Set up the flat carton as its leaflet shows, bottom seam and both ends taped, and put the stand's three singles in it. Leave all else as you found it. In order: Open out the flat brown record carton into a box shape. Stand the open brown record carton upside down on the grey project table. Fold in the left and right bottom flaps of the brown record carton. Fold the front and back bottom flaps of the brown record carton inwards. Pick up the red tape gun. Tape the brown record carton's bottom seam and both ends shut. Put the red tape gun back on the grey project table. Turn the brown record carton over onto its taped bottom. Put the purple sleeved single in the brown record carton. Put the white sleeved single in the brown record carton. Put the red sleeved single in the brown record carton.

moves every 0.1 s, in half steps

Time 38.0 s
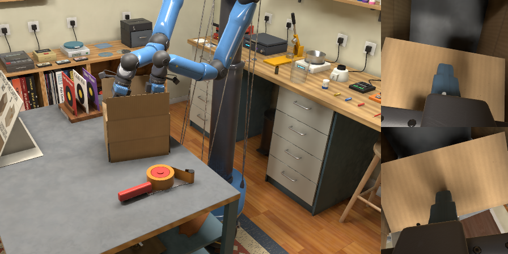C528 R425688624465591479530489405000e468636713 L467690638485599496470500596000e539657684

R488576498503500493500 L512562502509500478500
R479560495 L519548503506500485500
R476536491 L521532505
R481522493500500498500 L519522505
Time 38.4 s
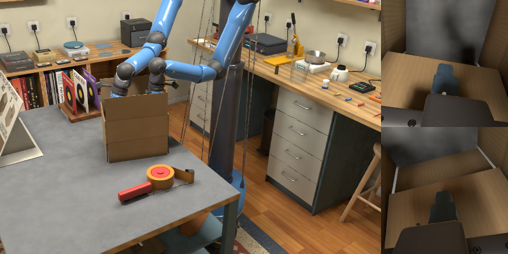C528 R421697623468593480530490405000e466633710 L470697639494600499471499596000e538657684

R486514498 L515516504
R490508500 L510514502
hold
hold
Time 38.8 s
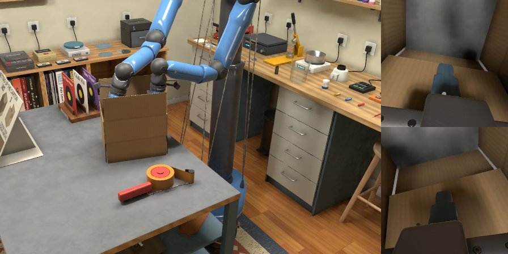C528 R420697623468593480530490405000e464632709 L472697639494600499471500596000e539657685

hold
hold
L502510502
R504504501 L496506499
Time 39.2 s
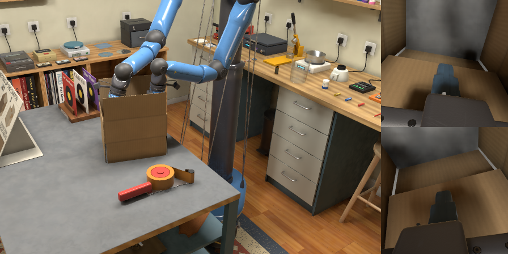C528 R420697623468593480529490405000e464632709 L471697639494600499471499596000e539657685

R515494506 L485496496
R526474508500500502500 L475476494497500507500
R528454510 L471454492494500517500
R528434508499500504500 L476436491492500526500
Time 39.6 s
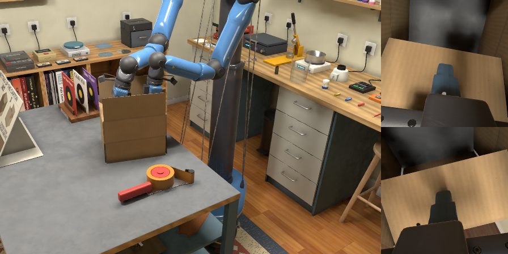C528 R426688625467592480530490405000e468636713 L466688637486599496471500596000e536656683

R523422507499500504500 L482424491491500534500
R517414506499502506500 L487412492488500542500
R510416502499502506500 L489412496486498543500
R506450501 L494450499492498526500
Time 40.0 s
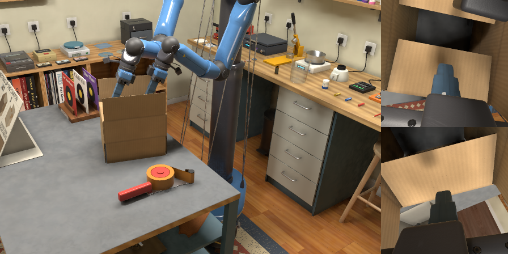C528 R429669625463591478530489405000e470638713 L463668636459590487470500595000e541658685

R500488500 L496490501497500509500
hold
hold
hold
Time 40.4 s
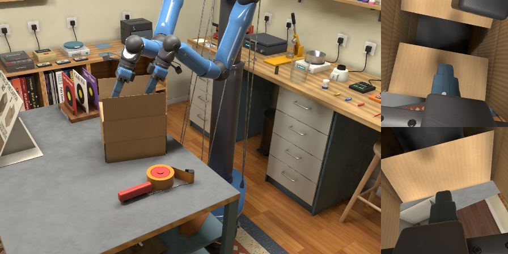C528 R429668625464591479529490405000e470637712 L463667636458590487470500595000e542658685

hold
hold
hold
hold
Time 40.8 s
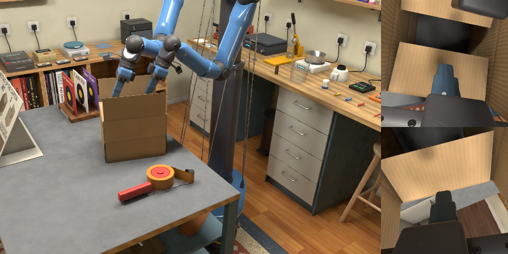C528 R429668625463591479529490405000e470637712 L463667636457590487470500595000e542658685

hold
R501496508488518490500 L497500492499506506500
R505482517475536482500 L496488486500514510500
R508478523470542478500 L497480480500516512500
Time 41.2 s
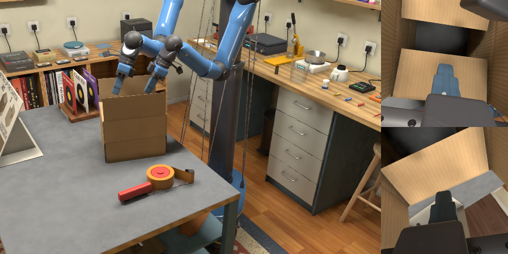C528 R430664628468591474511476403000e470639714 L462664634452587490477499597000e542658684

R508480527472544476500 L497480478500514512500
R504478530472544476500 L498480474500514510500
R503478530472544478500 L498482472498514510500
R503482532474544478500 L499482468498514510500
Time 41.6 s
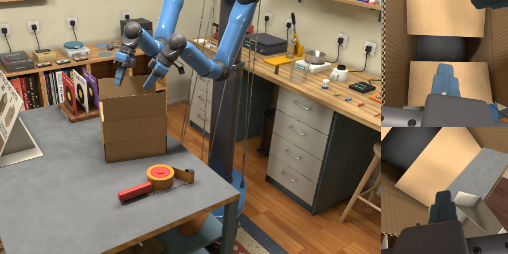C528 R431657634473589464474457413000e469644721 L462658628444583495487498599000e541656679

R503482532474544478500 L503484465499514508500
R501484534473546480500 L503486463499514508500
R499488536473546480500 L503486463499514508500
R498492539474544478500 L503488463499512508500
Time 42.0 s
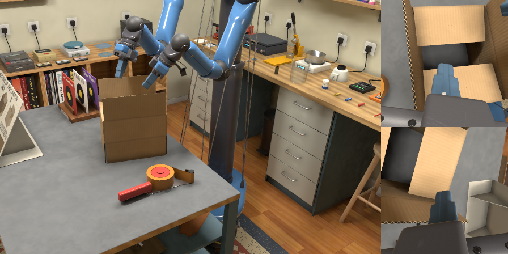C528 R431652642473585455440449439000e469649728 L462653620439579501498498600000e540653671

R498494539474544478500 L503490463499512508500
R500498538475546480500 L502494461499514508500
R501502536473546480500 L503500463499514506500
R501506534473546480500 L503504463499512506500
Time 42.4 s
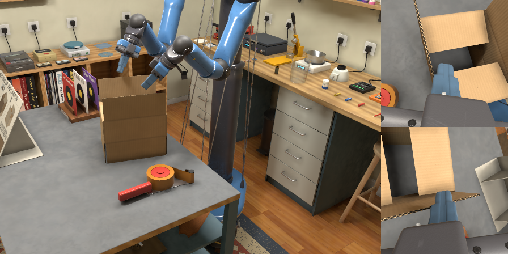C528 R431650650470580448416451475000e471655737 L462650612435576507509499600000e539649664

R501508534475546480500 L503508465499512506500
R503514534475544480500 L503514469499514506500
R505520532473544480500 L502518471499514508500
R504526528473546480500 L502524475501512508500
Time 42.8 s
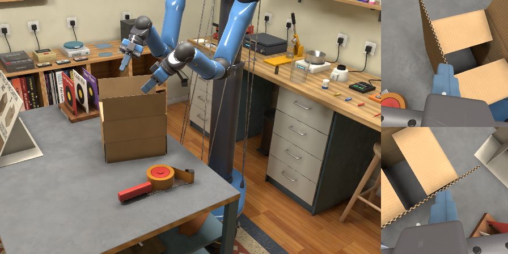C528 R432651657463574444408464514000e475659747 L463651605432572514519499598000e540646659

R506530525472546478500 L503528479501512506500
R509538521472546478500 L502536486499514506500
R511546517475546480500 L500544490501514506500
R512552510475544480500 L499550496501514506500
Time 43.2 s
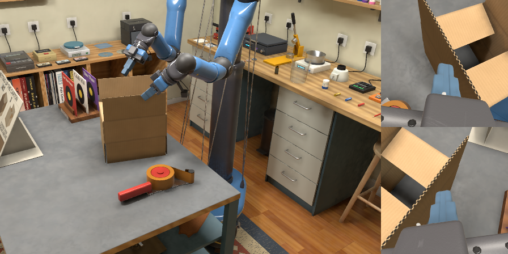C528 R434658661454569444415486551000e480663757 L463658602431569522529500596000e541644655

R514556502475542480500 L497552505501512506500
R518544483482530487500 L491544522501508504500
R521530462491516493500 L484532541500506502500
R522524448 L478526554
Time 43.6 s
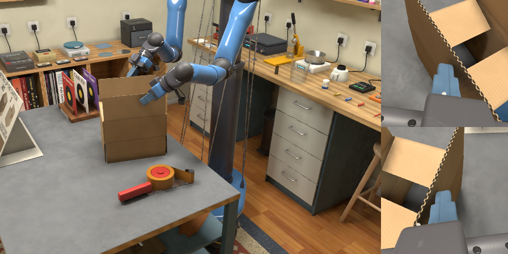C528 R438664656449567445426499567000e483663759 L461664608430567526535500594000e541646658

R523526440 L477528560
R525540438500500498500 L477542564
R525554440 L479554562
R519562453 L481562549
